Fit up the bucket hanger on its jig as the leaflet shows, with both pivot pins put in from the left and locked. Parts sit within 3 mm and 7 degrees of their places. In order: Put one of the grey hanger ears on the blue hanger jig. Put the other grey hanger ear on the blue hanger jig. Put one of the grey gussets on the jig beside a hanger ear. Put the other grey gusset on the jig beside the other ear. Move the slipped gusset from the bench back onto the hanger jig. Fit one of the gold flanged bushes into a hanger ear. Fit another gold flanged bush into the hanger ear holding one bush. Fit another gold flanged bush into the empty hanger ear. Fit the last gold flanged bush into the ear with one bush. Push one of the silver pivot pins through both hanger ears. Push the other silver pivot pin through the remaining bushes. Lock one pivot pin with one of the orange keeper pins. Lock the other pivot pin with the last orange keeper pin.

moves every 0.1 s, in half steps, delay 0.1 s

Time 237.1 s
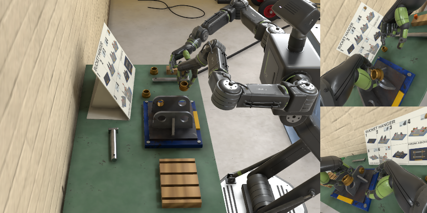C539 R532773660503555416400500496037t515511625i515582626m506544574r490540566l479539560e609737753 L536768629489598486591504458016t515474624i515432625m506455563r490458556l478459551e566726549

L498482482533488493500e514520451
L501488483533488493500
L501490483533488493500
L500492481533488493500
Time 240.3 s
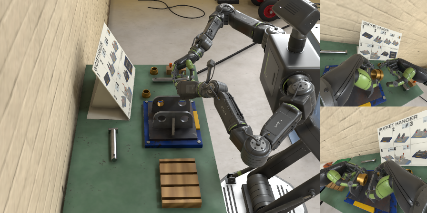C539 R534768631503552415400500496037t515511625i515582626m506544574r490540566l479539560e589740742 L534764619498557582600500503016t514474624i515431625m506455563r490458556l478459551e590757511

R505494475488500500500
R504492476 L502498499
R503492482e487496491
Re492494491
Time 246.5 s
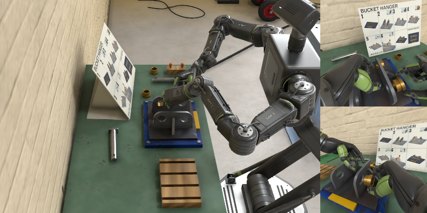C539 R533788634485567427404474496020t514523625i516572626m506545563r490543556l478542551e591755741 L522781613498587550600500503029t515484624i516422625m506457574r490460566l479461559e580751520

R506498491497506499500 L501496509
R505498490497506499500 L502496511
R504496488 L503496512
R504496488500502500500 L504498509
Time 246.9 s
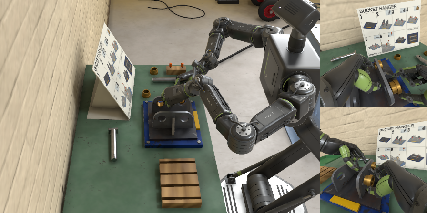C539 R534788631483565426403474500021t515523625i515572625m506545563r490543556l478542551e589758739 L522781615498587550600500503029t515484624i516422625m506457574r490460566l479461559e579751521

R504496488 L503496508
R504498488 L503496508
R502498489
R501496487
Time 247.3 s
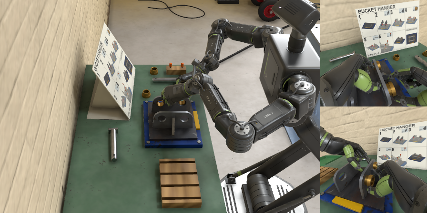C539 R534788629482566427403474501021t515523625i515572625m506545563r490543556l478542551e588759737 L522780617498587550600500503029t515484624i516422625m506457574r490460566l479461559e578751523

R501496487
R502498489
R502498489
R502498489
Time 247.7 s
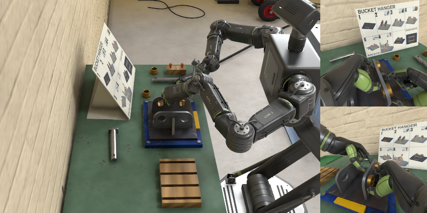C539 R534788627482566427403474501021t515523625i515572625m506545563r490543556l478542551e586760735 L522780617498587550600500503029t515484624i516422625m506457574r490460566l479461559e578751523

R502498492
R503498493 Li499501500
R502498496t507527491
R503498501
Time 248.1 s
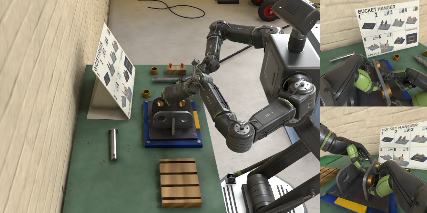C539 R534788626482566427403474500020t513523624i515572625m506545563r490543556l478542551e585760735 L522780617498587550600500503029t514484624i515423625m506457574r490460566l479461559e578751523

R502498503
hold
hold
hold
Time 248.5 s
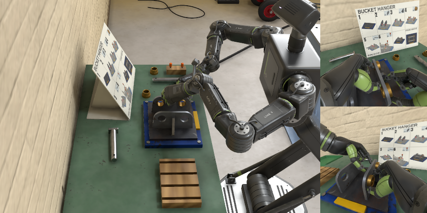C539 R534788626482566427403474500020t515523624i515572625m506545563r490543556l478542551e586760735 L522780617498587550600500503029t515484624i514423625m506457574r490460566l479461559e578751523

Rt503515497i501485497
Rt500501500i500499500
Rt500498500i500502500
Rt500496500i500504500
Rt501492500i501507500m500499502r500499502l500499501
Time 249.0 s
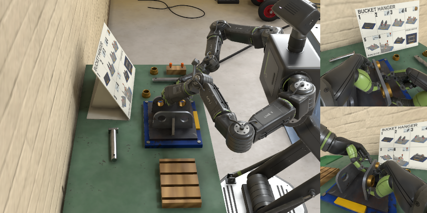C539 R534788626482566427403474500023t514521624i515574626m506545563r490543556l478542551e586760735 L522780617498587550600500503029t515484624i514423625m506457574r490460566l479461559e578751523

Ri500506500m500499506l500498504
Rt501493500i500502500m500498507r500498506l500499503
Rt502496500m500499507r500499504l501499505
Rt501500500m500500505
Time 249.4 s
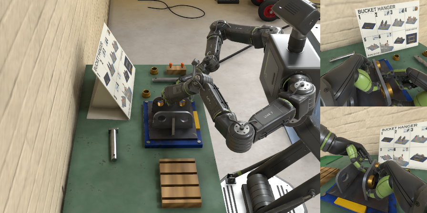C539 R534788626482566427403474500033t515514624i515580626m506543568r490541559l478540554e586760735 L522780617498587550600500503029t515484624i514423625m506457574r490460566l479461559e578751523

Rt500502500m500501504r500500502l500500503
Rr500500502l500500502
Rr500500502
Rt500501500r500500502l501500501
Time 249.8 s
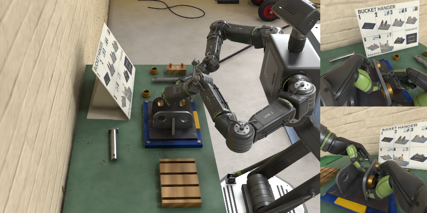C539 R534788626482566427403474500032t515514624i515579626m506543574r490541563l478540558e585760735 L522780617498587550600500503029t515484624i514423625m506457574r490460566l479461559e578751523

Rr500500502l501500501
hold
Rr500500501
hold
R502498503
R501498513
R506496520
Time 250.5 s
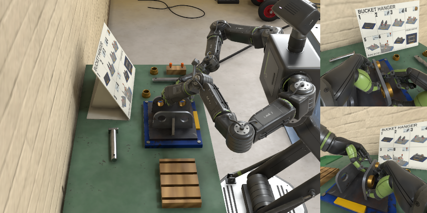C539 R534788627482566427403474500032t515514624i515579626m506543574r490541566l479540559e586760735 L522780617498587550600500503029t515484624i514423625m506457574r490460566l479461559e578751523

R515492519
R522490512
R527488504
R526490495e501494502
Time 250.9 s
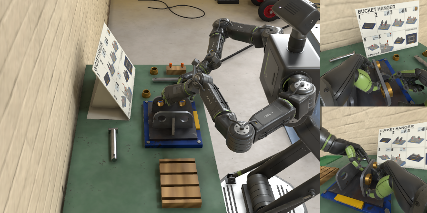C539 R538787630482566427403474501032t515515624i515579626m506543574r490541566l479540559e589759739 L522780617498587550600500503029t515484624i514423625m506457574r490460566l479461559e578751523

R517494489
R506496487
R504498488 L502500499
R502500492
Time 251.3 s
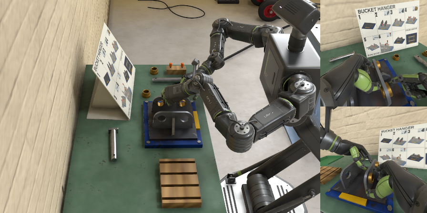C539 R540785629482565427403474501032t515515624i515580626m506543574r490541566l479540559e589758738 L522780617498587550600500503029t515484624i514423625m506457574r490460566l479461559e578751523

Ri500498500
L503498498
R503500501 L502498496
R502500503i501497499 L501498494
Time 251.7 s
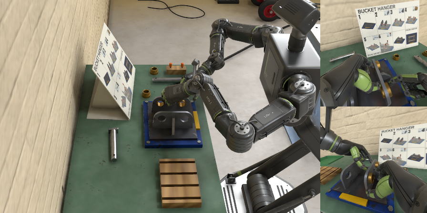C539 R540785628482565427403474501032t515515624i515580626m506543574r490541566l479540559e588759738 L522780617498587550600500503029t515484624i514423625m506457574r490460566l479461559e578751523

R502498506
R502498511i501497499 L502498496
R501498516i500499500
R503498515i500501501
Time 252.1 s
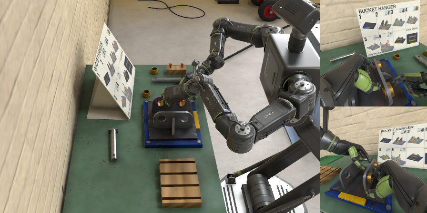C539 R540786630482566427403474501031t515515624i516577625m506543574r490541566l479540559e589758739 L522781616498587550600500503029t515484624i514423625m506457574r490460566l479461559e578751522

hold
hold
hold
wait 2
R501496494 L502496503
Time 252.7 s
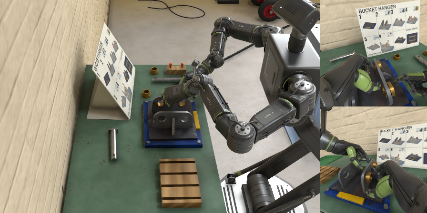C539 R540786632482566427403474501031t515515624i515579626m506543574r490541566l479540559e591758740 L522781616498587550600500503029t515484624i514423625m506457574r490460566l479461559e579751522

R502496489 L503496508
R501498487
R501498487
R502498489
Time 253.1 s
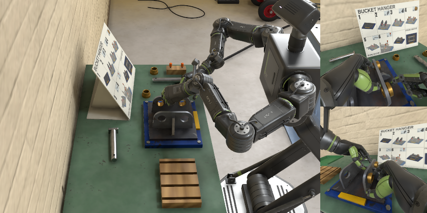C539 R540786630482566427403474501031t515515624i515579626m506543574r490541566l479540559e590758739 L522780617498587550600500503029t515484624i514423625m506457574r490460566l479461559e578751523

R502498489i499500500
R502498492
R503500493
R503500493
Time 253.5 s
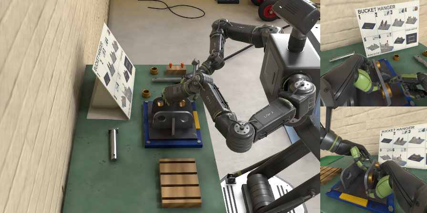C539 R540785628482565427403474501032t515515624i514579626m506543574r490541566l479540559e588759737 L522780617498587550600500503029t515484624i514423625m506457574r490460566l479461559e578751523

hold
R503500498 L502500496
R503500501i501498499 L501500494
R502500503 L501498494i501500500
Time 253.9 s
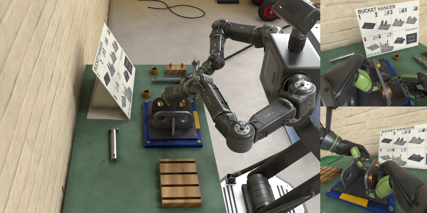C539 R540785628482565427403474501032t515515624i514580626m506543574r490541566l479540559e588759737 L522781617498587550600500503029t515484624i514423625m506457574r490460566l479461559e578751523

R502500506
R503498508i501498500 L503496498
R502498511
R501496513i500500501
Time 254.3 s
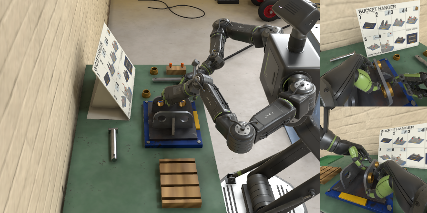C539 R540786629482566427403474501031t515515624i515578625m506543574r490541566l479540559e589759738 L522780616498587550600500503029t515484624i515423625m506457574r490460566l479461559e578751522

R501498513
R501498509
hold
hold
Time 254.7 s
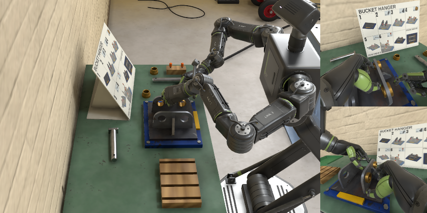C539 R540786632482566427403474501031t515515624i515579626m506543574r490541566l479540559e591758740 L522780616498587550600500503029t515484624i515423625m506457574r490460566l479461559e579751522

Ri500501500
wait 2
R500488514e506480510 L503488493t500505500i499495500
R497478528503500501500 L503476486
R481482534516502499500 L500456474507500500500i500496500
R463492531528502496500 L493442459513500501500
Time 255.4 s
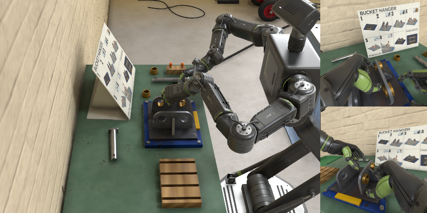C539 R539783636482567428403474500032t515515624i515579626m506543574r490541566l479540559e593754743 L522777614498586550600500503035t515488624i515419625m506457574r490460566l479461559e579750521

R451500524534504494500 L484458441520500501500
R451506520536504493500 L479482430529500500500e554508447
R454508518538504492500 L477494424531500499500
R454506520536504493500 L477492424532500501500
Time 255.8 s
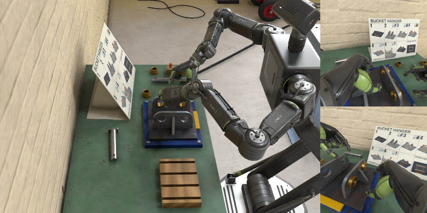C539 R528785642484584448402479497032t515515624i515579626m506543574r490541566l479540559e588745740 L518770602498577564600500503036t515489624i515418625m506457574r490460566l479461559e588749512

R454506520536502493500 L478492426530500502500
R454508520537502495500e461460458 L478494429530500502500
R453508519537504495500e461462454 L482496438527500502500
R453508519534504494500 L486496452520498501500
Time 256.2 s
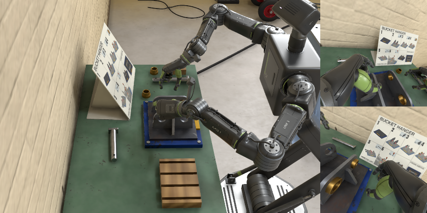C539 R518787647487596474401485494032t515515624i515579626m506543574r490541566l479540559e580737733 L513768587498560580600500503036t515489624i515418625m506457574r490460566l479461559e599753504

R454510520534504494500 L494496475510498501500
R454510520537504495500 L500496496503500501500
R454510520537504495500
R454510520534504494500
